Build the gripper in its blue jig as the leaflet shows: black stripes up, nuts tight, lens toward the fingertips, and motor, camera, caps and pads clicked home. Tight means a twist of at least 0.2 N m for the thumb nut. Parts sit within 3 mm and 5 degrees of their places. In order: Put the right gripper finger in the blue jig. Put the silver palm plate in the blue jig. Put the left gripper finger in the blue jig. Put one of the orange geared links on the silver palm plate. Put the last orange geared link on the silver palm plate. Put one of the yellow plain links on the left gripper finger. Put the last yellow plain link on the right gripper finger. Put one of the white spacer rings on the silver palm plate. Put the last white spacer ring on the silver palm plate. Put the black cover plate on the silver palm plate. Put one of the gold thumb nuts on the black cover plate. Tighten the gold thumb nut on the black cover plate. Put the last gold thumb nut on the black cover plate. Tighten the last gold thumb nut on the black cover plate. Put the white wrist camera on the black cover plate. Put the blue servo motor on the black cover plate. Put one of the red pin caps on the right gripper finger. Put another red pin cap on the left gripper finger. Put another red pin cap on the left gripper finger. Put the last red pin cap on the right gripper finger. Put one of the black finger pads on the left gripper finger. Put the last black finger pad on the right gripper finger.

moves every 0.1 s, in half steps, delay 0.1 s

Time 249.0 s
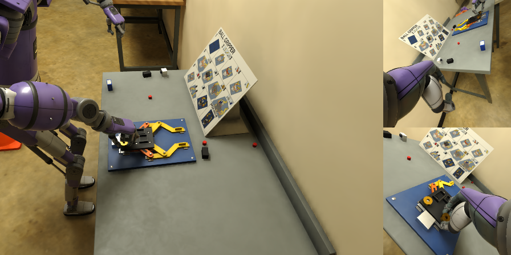C545 R457672397500600500593500537017t515530624i524562625m506561625r490542556e388583346 L419657561499600499417500556016t517475607i517431608m506456574r490460566e332587592

R502504501500578500500
R503504499500590500500
R503504499500600500500
R503504499500606500500
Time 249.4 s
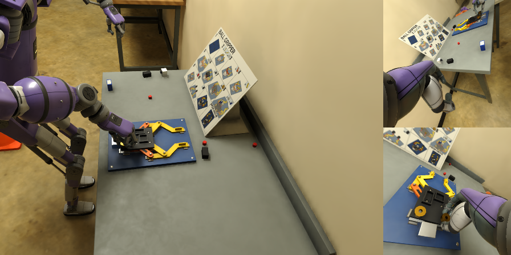C545 R457672397500600501597501475017t514529624i524562625m506561625r490542556e398589348 L419657561499600499417500556016t517475607i517431608m506456574r490460566e332588591

R503504499500608500500e597540539
R503504499497608501500
R502504501497608501500
R502504501497584501500e564520541
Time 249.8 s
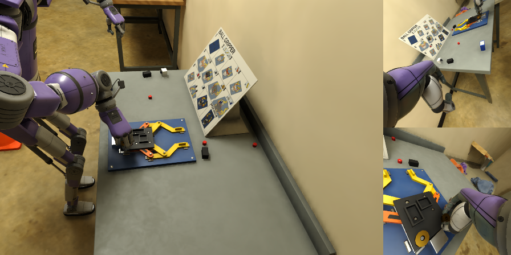C545 R457672397500600501557501418017t513529624i523561625m505561625r490542556e413595354 L419657561499600499417500556016t517475607i517431608m506456574r490460566e332588591

R502504501499560502500t506520494r500501500
R502504501499532502500
R502504501500512500500
hold
